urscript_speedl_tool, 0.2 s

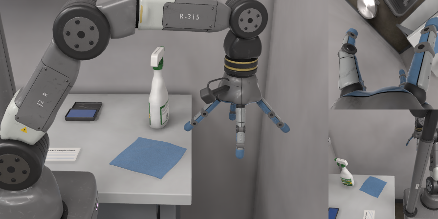R 133 388 673, 0 100 0, 7 0 100, 126, tips 0 -73 123, 94 0 110, 0 72 123, -94 0 110. Camera 675, -1 45 89, 100 2 0

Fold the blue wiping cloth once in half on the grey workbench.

speedl(in_tool([0.049, 0.050, 0.031, 0.01, 0.01, 0.35]), a=5)
rq_move(18)
set_thumb([0.000, 0.059, 0.000])
set_index([0.000, 0.000, 0.000])
set_middle([0.000, -0.060, 0.000])
set_ring([0.000, 0.000, 0.000])
